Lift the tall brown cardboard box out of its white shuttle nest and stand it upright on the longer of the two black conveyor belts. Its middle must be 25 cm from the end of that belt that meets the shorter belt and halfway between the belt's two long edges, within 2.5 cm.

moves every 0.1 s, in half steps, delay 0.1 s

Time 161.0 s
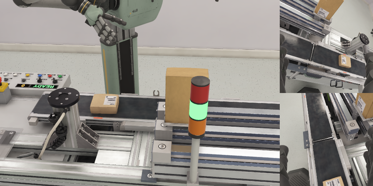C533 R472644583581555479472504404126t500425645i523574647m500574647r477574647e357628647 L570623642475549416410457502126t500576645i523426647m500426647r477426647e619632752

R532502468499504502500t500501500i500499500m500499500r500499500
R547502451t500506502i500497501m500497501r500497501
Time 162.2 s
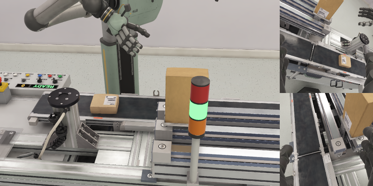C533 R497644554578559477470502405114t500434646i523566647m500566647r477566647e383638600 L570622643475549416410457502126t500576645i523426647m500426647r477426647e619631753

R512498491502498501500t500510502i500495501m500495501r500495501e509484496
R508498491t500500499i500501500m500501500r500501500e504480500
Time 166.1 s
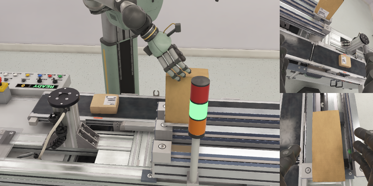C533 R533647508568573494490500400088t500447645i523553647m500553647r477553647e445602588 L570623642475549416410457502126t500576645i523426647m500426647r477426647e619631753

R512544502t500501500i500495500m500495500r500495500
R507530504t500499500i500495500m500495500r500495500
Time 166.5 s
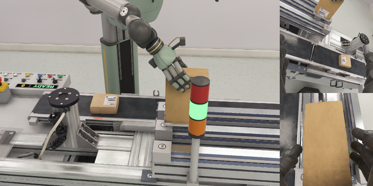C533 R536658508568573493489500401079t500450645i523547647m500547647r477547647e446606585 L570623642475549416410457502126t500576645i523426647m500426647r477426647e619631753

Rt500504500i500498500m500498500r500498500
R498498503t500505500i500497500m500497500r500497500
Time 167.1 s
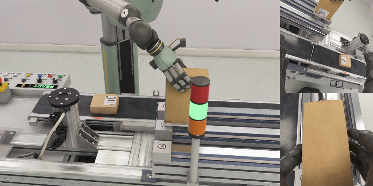C533 R537658508568573492489500401061t500459645i523538647m500538647r477538647e446606585 L570623642475549416410457502126t500576645i523426647m500426647r477426647e619631753

Rt500508498i500497499m500497499r500497499
Rt500520495i500493498m500493498r500493498
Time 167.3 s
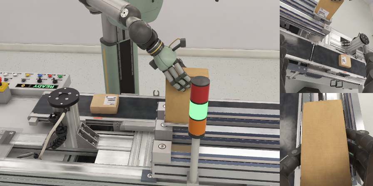C533 R537658507568573492489500401057t500461645i523535647m500535647r477535647e446606585 L570623642475549416410457502126t500576645i523426647m500426647r477426647e619631753

Rt500531491i500487497m500487497r500487497
Rt500529491i500485497m500485497r500485497
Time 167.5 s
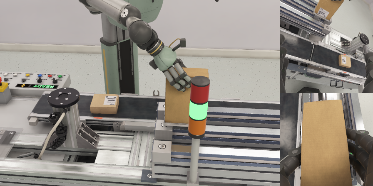C533 R537659507568573492489500401056t500462645i523536647m500536647r477536647e446606585 L570623642475549416410457502126t500576645i523426647m500426647r477426647e619631753

Rt500530491i500482497m500482497r500482497
Ri500481497
hold
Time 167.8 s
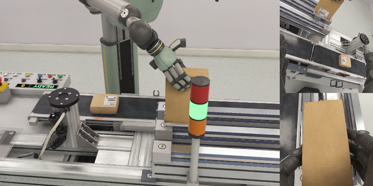C533 R537659507568573492489500401054t500464644i523535647m500535646r477535646e446606585 L570623642475549416410457502126t500576645i523426647m500426647r477426647e619631753

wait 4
R495496504
hold
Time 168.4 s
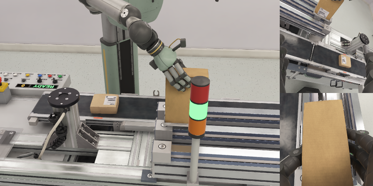C533 R537659508568573492489500401054t500464644i523535647m500535646r477535646e445606585 L570623642475549416410457502126t500576645i523426647m500426647r477426647e619631753

hold
hold
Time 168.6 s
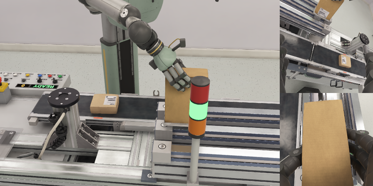C533 R536659508568573492489500401054t500464644i523535647m500535646r477535646e445606585 L570623642475549416410457502126t500576645i523426647m500426647r477426647e619631753

R499480502
R501462505
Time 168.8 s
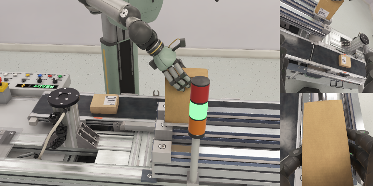C533 R536658507568573493489500401054t500464644i523535647m500535646r477535646e445606586 L570623642475549416410457502126t500576645i523426647m500426647r477426647e619631753

R512442519
R527436534
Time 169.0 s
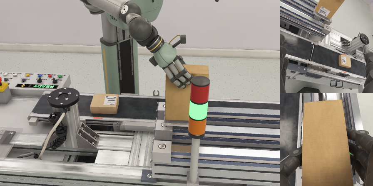C533 R538652509568573493489500401054t500464644i523535647m500535646r477535646e446603587 L570623642475549416410457502126t500576645i523426647m500426647r477426647e619631753

R547452555499500502500
R565474572
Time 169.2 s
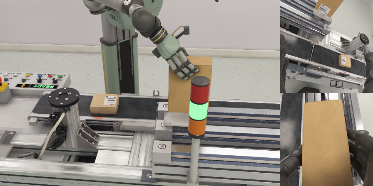C533 R541647512568573492489500401054t500464644i523535647m500535646r477535646e447601588 L570623642475549416410457502126t500576645i523426647m500426647r477426647e619631753

R574488581
R572494580
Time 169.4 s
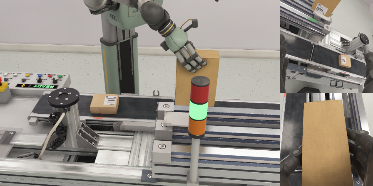C533 R549646520568573492489499401054t500464644i523535647m500535646r477535646e448598590 L570623642475549416410457502126t500576645i523426647m500426647r477426647e619631753

R572496580
R570498579
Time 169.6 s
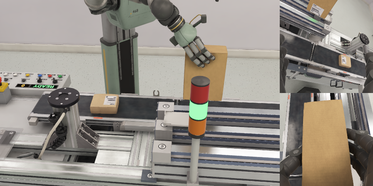C533 R557646528568573492489499401054t500464644i523535647m500535646r477535647e449596591 L571623642475549416410457502126t500576645i523426647m500426647r477426647e619631753

R570502579
R570506579
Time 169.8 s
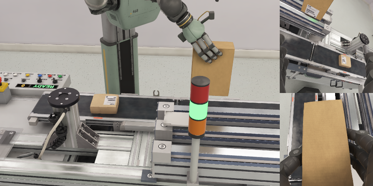C533 R565646537568573492489499401054t500464644i523535647m500535646r477535647e452594592 L570623642475549416410457502126t500576645i523426647m500426647r477426647e619631753

R568512578
R568520578
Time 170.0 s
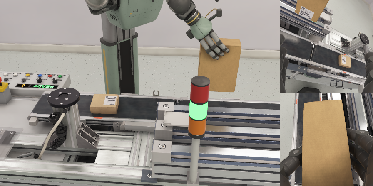C533 R575648547568573492489499401054t500464644i523535647m500535646r477535647e457593594 L570623642475549416410457502126t500576645i523426647m500426647r477426647e619631753

R568530575
R563538571
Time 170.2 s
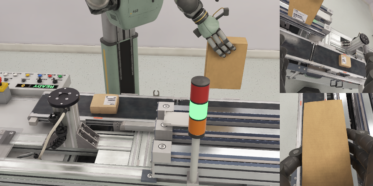C533 R583652555568573492489499401054t500464644i523535647m500535646r477535647e462594595 L571623642475549416410457502126t500576645i523426647m500426647r477426647e619631753

R560548569
R552560562
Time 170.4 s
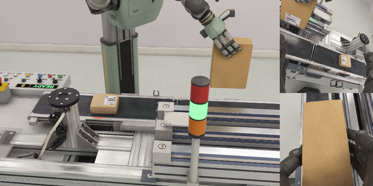C533 R588656561568573492489500401054t500464644i523535647m500535646r477535647e465594595 L571623642475549416410457502126t500576645i523426647m500426647r477426647e619631753

R544572553
R535582543
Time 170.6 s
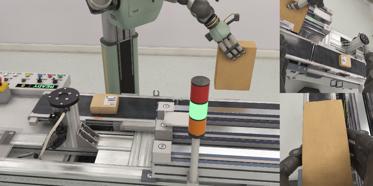C533 R596665569568573492489500401054t500464644i523535647m500535646r477535647e473598596 L571623643475549416410457502126t500576645i523426647m500426647r477426647e619631753

R525592533
R516596525
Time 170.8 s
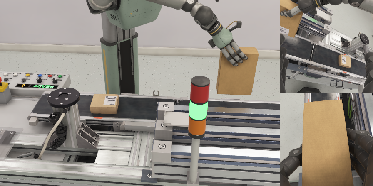C533 R599676573568573493489500401054t500464644i523535647m500535646r477535647e477603595 L571623643475549416410457502126t500576645i523426647m500426647r477426647e619631753

R505590512
R499582506
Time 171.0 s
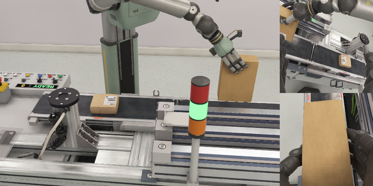C533 R600687574568573493489500401054t500464644i523535647m500535647r477535647e479609594 L571623642475549416410457502126t500576645i523426647m500426647r477426647e619631752

R496558502
R495536504
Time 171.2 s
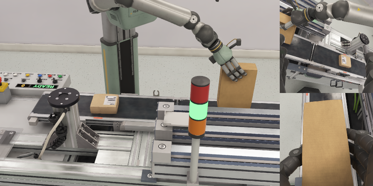C533 R601693574568573493489500401054t500464644i523535647m500535647r477535647e480611593 L571623642475549416410457502126t500576645i523426647m500426647r477426647e619631752

R496516502
hold
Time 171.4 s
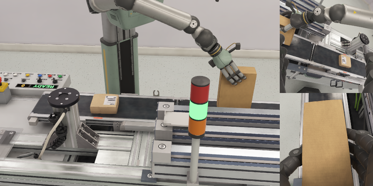C533 R601696574568573492489500401054t500464644i523535647m500535647r477535647e481614592 L571623642475549416410457502126t500576645i523426647m500426647r477426647e619631753

hold
hold
hold
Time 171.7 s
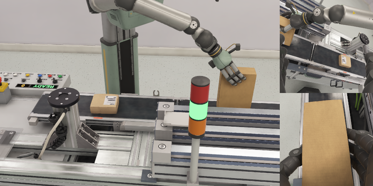C533 R601697574568573493489500401054t500464644i523535647m500535647r477535647e481614592 L571623643475549416410457502126t500576645i523426647m500426647r477426647e619631753

hold
R494496499
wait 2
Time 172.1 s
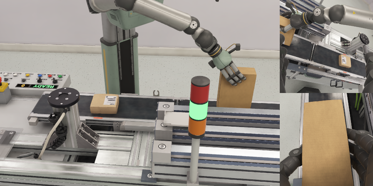C533 R600697574568573492489500401054t500464644i523535647m500535646r477535647e481614592 L571623643475549416410457502126t500576645i523426647m500426647r477426647e619631753

R496494500
hold
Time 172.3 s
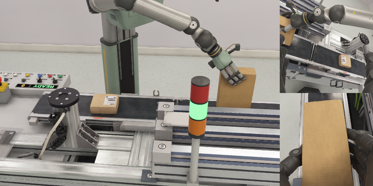C533 R600697574568573493489500401054t500464644i523535647m500535647r477535647e481614592 L571623642475549416410457502126t500576645i523426647m500426647r477426647e619631753

R497498501
R496508502
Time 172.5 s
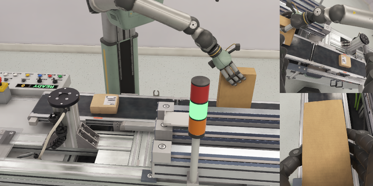C533 R600696574568573492489500401054t500464644i523535647m500535647r477535647e481614592 L571623643475549416410457502126t500576645i523426647m500426647r477426647e619631753

R496520502
R496524502
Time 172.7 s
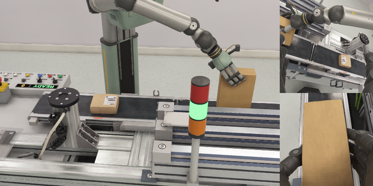C533 R600698574568573493489500401054t500464644i523535647m500535646r477535647e481615592 L571623643475549416410457502126t500576645i523426647m500426647r477426647e619631753

R497522501
R496512500
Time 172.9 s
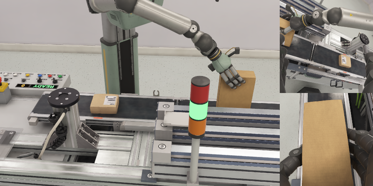C533 R601701574568573493489500401054t500464644i523535647m500535647r477535647e482616592 L571623642475549416410457502126t500576645i523426647m500426647r477426647e619631753

hold
hold
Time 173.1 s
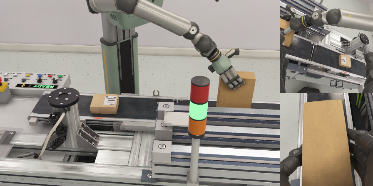C533 R601702574568573492489500401054t500464644i523535647m500535646r477535647e482618592 L571623643475549416410457502126t500576645i523426647m500426647r477426647e619631753

hold
R496502500t500523495i500486498m500486498r500486498
Rt500508499i500495500m500495500r500495500
Rt500499500i500501500m500501500r500501500
hold
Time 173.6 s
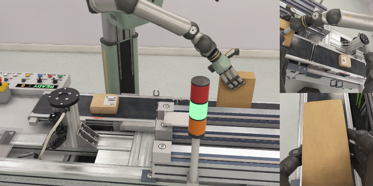C533 R600702574568573492489500401056t500462645i523536647m500536647r477536647e482618592 L571623643475549416410457502126t500576645i523426647m500426647r477426647e619631753

Ri500501500m500501500r500501500
Rt500501500i500501500m500501500r500501500
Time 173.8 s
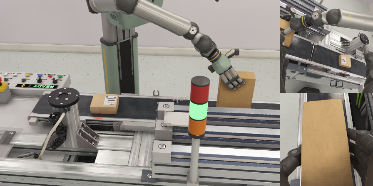C533 R600702574568573492489500401058t500461645i523537647m500537647r477537647e482618592 L571623643475549416410457502126t500576645i523426647m500426647r477426647e619631753

Rt500498500i500503500m500503500r500503500
Rt500494500i500507500m500507500r500507500
Rt500489500i500509500m500509500r500509500
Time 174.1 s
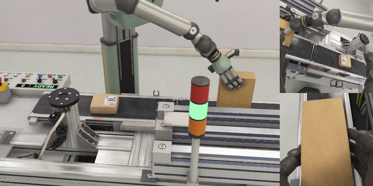C533 R600703574568573492489500401061t500460645i523539647m500539647r477539647e482618592 L571623643475549416410457502126t500576645i523426647m500426647r477426647e619631752

Rt500491500
Rt500495500
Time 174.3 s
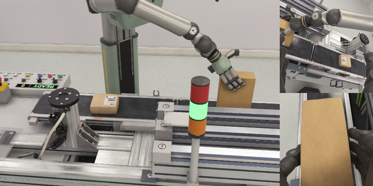C533 R600703574568573492489500401072t500454645i523544647m500544647r477544647e482618592 L571623643475549416410457502126t500576645i523426647m500426647r477426647e619631752

hold
R497494501t500499500i500502500m500502500r500502500
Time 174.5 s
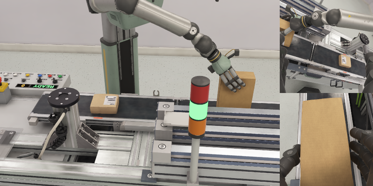C533 R600703574568573492489500401077t500452645i523546647m500546647r477547647e482618592 L571623643475549416410457502126t500576645i523426647m500426647r477426647e619631753

R492480502t500495500i500505500m500505500r500505500
R485464503t500492500i500508500m500508500r500508500
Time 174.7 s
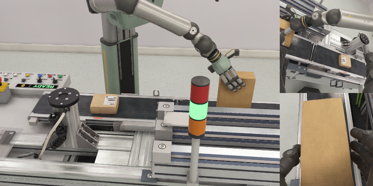C533 R600702574568573493489500401078t500451645i523547647m500547647r477547647e482617592 L571623643475549416410457502126t500576645i523426647m500426647r477426647e619631753

R473440503t500489500i500510500m500510500r500510500
R463420504t500488501i500511500m500511500r500511500
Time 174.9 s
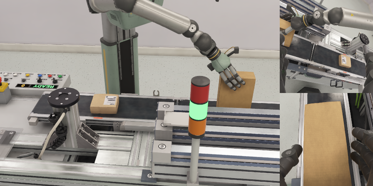C533 R598698574568573492489500401087t500447645i523552647m500552647r477552647e478613591 L571623643475549416410457502126t500576645i523426647m500426647r477426647e619631753

R449412505t500489501i500512500m500512500r500511500
R436414507t500490500
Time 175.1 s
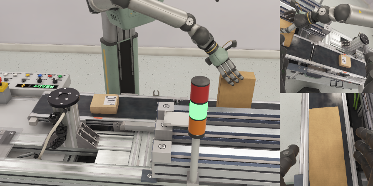C533 R594688575568573492489499401101t500440645i523559647m500559647r477559647e472606591 L571623643475549416410457502126t500576645i523426647m500426647r477426647e619631753

R432424507500500500500
R436436507t500497499
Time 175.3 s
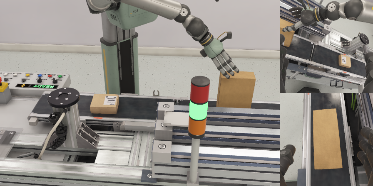C533 R587679576568573492489499401112t500435646i523565647m500565647r477564647e463601591 L571623643475549416410457502126t500576645i523426647m500426647r477426647e619631753

R452452507
R468468505
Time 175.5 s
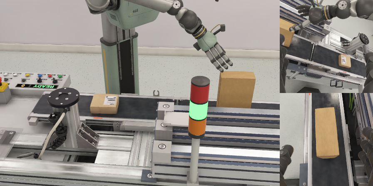C533 R582674576568573492489499401114t500433645i523565647m500565647r477564647e460599591 L570623643475549416410457502126t500576645i523426647m500426647r477426647e619631753

R485484503
hold
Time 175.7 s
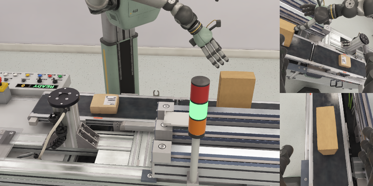C533 R578670577568573492489499401114t500433645i523566647m500566647r477565647e455597591 L570623643475549416410457502126t500576645i523426647m500426647r477426647e619632753

hold
hold
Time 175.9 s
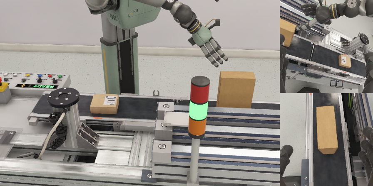C533 R578670577568573492489499401115t500433645i523566647m500566647r477565647e455596591 L571623642475549416410457502126t500576645i523426647m500426647r477426647e619632752

hold
hold
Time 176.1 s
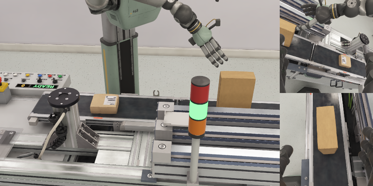C533 R578670577568573492489499401115t500433645i523566647m500566647r477565647e455596591 L571623642475549416410457502126t500576645i523426647m500426647r477426647e619631752

hold
hold
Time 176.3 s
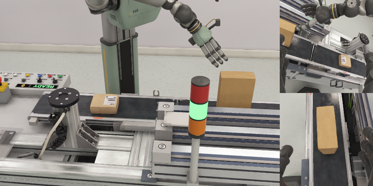C533 R578670577568573492489499401115t500433645i523566647m500566647r477565647e455596592 L570623643475549416410457502126t500576645i523426647m500426647r477426647e619631752

hold
hold
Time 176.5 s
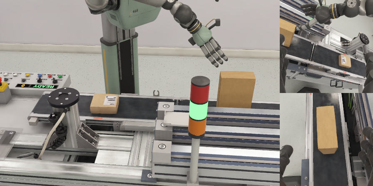C533 R578670577568573492489499401115t500433645i523566647m500566647r477565647e455596592 L570623642475549416410457502126t500576645i523426647m500426647r477426647e619631752

hold
hold
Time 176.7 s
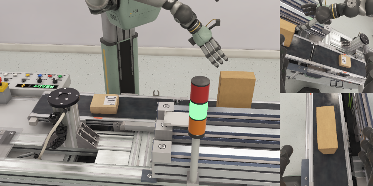C533 R578670577568573492489499401115t500433645i523566647m500566647r477565647e455596592 L571623642475549416410457502126t500576645i523426647m500426647r477426647e619631752

done
